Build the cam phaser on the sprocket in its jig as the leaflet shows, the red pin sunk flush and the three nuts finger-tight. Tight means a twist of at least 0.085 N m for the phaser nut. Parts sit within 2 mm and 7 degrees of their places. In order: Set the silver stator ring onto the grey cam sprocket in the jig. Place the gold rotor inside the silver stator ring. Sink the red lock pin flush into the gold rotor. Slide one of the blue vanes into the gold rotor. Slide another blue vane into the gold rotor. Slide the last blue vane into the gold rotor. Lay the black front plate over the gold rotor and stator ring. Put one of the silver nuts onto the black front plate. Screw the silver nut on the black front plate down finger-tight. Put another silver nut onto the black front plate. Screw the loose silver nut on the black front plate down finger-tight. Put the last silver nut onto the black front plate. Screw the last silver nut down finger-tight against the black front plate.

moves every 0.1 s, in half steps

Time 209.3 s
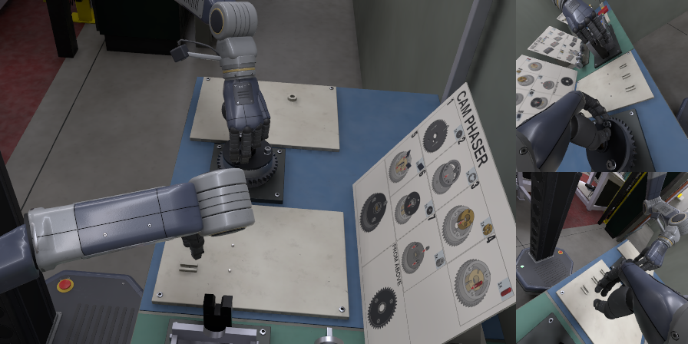C543 R486673391501600500471500596010t515535625i523559625m506560625r490540566l479539560e427621335 L500682456501600500468500595014t515468624i524439626m506439626r490460566l479461560e457639549

L496498499499402502500
L497498500500400500500
L500500500501396498500
L500502500503392500500e490550409
L497502500502390501500
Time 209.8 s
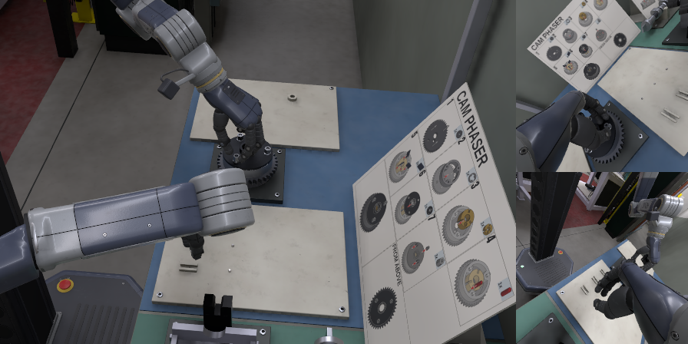C543 R486673391501600500471500596010t515535625i523559625m506560625r490540566l479539560e428621335 L500681455501600499403501526014t515468624i524439626m506439626r490460566l479461560e447656533

L497504503502390501500t500496501i500505500m500506500e533512401
L497504503502390501500
L496504502503410500500t500496500i500506499m500506499
L494510500504456501500t500499500i500506500m500506500
L495512503i500505500m500501500
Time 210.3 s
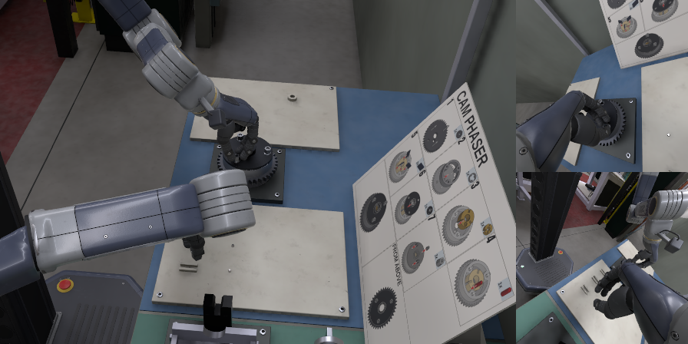C543 R486673391501600500471500596010t515535625i523559625m506560625r490540566l479539560e428621335 L500682455501600499416501447005t515465625i524445625m507444626r490460566l479461560e454657512

L495508503502498501500i500505500
L496504502502520501500t500492498i499501499m499504497l500500499e497500519
L497502503502566501500t501486495i498503497m499507496r500500497l500500497
L497502503500598500500t501486495i498504497l501500497e459508586
L496500505500608500500t501485495i499505498m500507497r500500497
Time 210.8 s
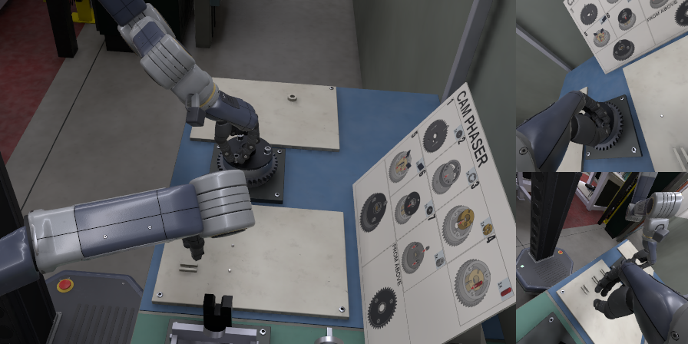C543 R486673391501600500471500596010t515535625i523559625m506560625r490540566l479539560e427621335 L500683455500600500401500486003t516464624i523446625m506445625r490460564l479461557e449658522

L497500503500610500500t501484495i499507498m500508497r500500497l501499497e476482594
L500500503500610500500t500484494i498508497m500509496r500500497
L497500503500608500500r500500497e529440589
L497502503500604500500r500500497l500500498
L497502503500600500500l500500498
